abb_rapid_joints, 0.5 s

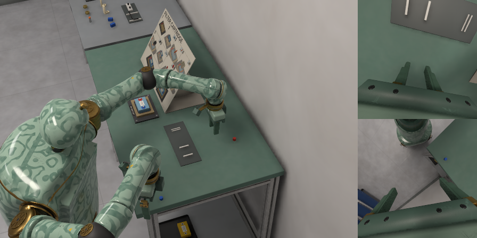R joints 133 21 -95 107 -95 106 -129, 410 -40 207, 0 0 -100, 0 100 0, 110. L joints 95 64 -77 82 127 -119 88, 537 452 67, -1 -1 -100, -50 86 0, 38. Torso joints 243. Base. Camera 739 -895 1461, -18 69 -70, 98 21 -5
T_ROB_R: MoveAbsJ [132.6,20.6,-95.1,106.9,-94.7,106.3,-129.3], vmax, fine, tool0;
T_ROB_R: g_MoveTo 110.0;
T_ROB_L: MoveAbsJ [94.9,64.0,-77.1,81.6,127.0,-119.0,87.7], vmax, fine, tool0;
T_ROB_L: g_MoveTo 37.6;
Set_torso [243.4];
Set_base [0.0,0.0,0.0];

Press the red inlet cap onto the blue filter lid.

T_ROB_R: MoveAbsJ [132.6,20.6,-95.0,106.9,-94.6,106.3,-129.3], vmax, fine, tool0;
T_ROB_L: MoveAbsJ [94.5,47.8,-74.8,53.9,119.3,-116.4,74.2], vmax, fine, tool0;
